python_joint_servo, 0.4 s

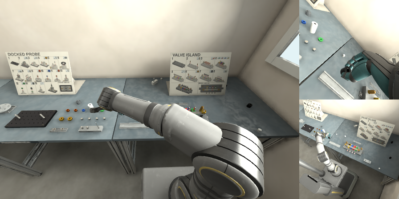R joints -15 1 37 104 -36 56 67, 381 286 126, 1 0 -100, 100 0 1, 16, tips 13 25 105, 18 53 105, 4 54 105. Torso joints 425. Base. Camera 21 158 551, 72 -2 -69, -3 -100 0
arm.servo_j([-0.269, 0.011, 0.639, 1.812, -0.624, 0.980, 1.177])
arm.gripper.move(0.016)
arm.move_thumb(0.013, 0.025, 0.105)
arm.move_index(0.018, 0.053, 0.105)
arm.move_middle(0.004, 0.054, 0.105)
torso.move(0.425)
base.move(0.000, 0.000, 0.000)

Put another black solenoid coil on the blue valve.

arm.servo_j([-0.269, 0.012, 0.640, 1.810, -0.625, 0.981, 1.178])
arm.gripper.move(0.001)
arm.move_thumb(0.014, 0.036, 0.102)
arm.move_index(0.017, 0.047, 0.103)
arm.move_middle(0.004, 0.050, 0.103)
base.move(0.014, -0.103, 0.000)
